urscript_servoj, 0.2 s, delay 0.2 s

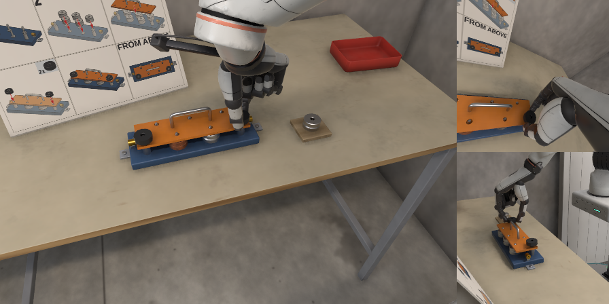R joints -25 18 110 -63 52 81, 624 142 72, -2 -1 -100, 80 -60 -1, 16, tips 21 40 176, 22 92 178, 10 64 89, -15 61 79, -31 60 72. Torso joints 465. Camera 139 359 507, 65 -25 -72, -36 -93 0
servoj([-0.4320, 0.3174, 1.9216, -1.0939, 0.9145, 1.4171])
rq_move(224)
set_thumb([0.021, 0.040, 0.176])
set_index([0.022, 0.092, 0.178])
set_middle([0.010, 0.064, 0.089])
set_ring([-0.015, 0.061, 0.079])
set_little([-0.031, 0.060, 0.072])
set_torso([0.465])

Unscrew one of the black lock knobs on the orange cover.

servoj([-0.3733, 0.2455, 2.0181, -1.0453, 0.6451, 1.2519])
rq_move(253)
set_thumb([0.021, 0.049, 0.174])
set_index([0.023, 0.081, 0.175])
set_middle([0.010, 0.063, 0.090])
set_ring([-0.015, 0.062, 0.079])
set_little([-0.030, 0.059, 0.072])
